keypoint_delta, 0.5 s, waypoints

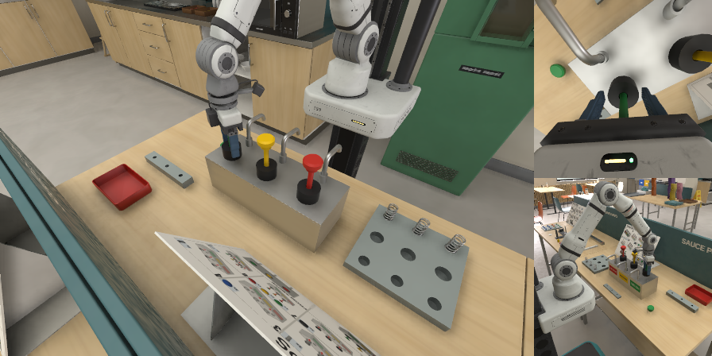R -107 393 533, 0 100 0, 42 0 -91, 66. Base. Camera 556, -1 70 72, 100 2 0

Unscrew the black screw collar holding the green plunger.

R501501500530501504470501497
